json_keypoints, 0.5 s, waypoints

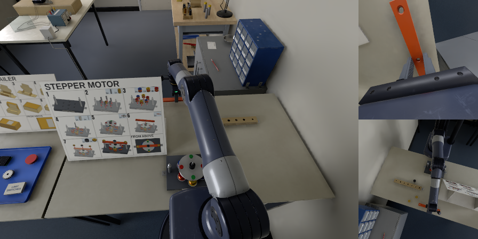R 715 125 45, -1 -1 -100, 100 1 -1, 26. Base. Head -3 53. Camera 17 150 758, 60 -4 -80, -6 -100 0
{"arm": {"points": [716.1, 125.9, 164.7, 691.8, 124.7, 45.0, 737.5, 125.0, 44.4]}, "base": [0.0, 0.0, 0.000], "head": [-0.061, 0.924]}

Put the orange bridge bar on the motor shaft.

{"arm": {"points": [625.9, 59.0, 202.7, 606.2, 57.9, 83.0, 642.1, 58.1, 82.4]}, "head": [-0.059, 0.924]}
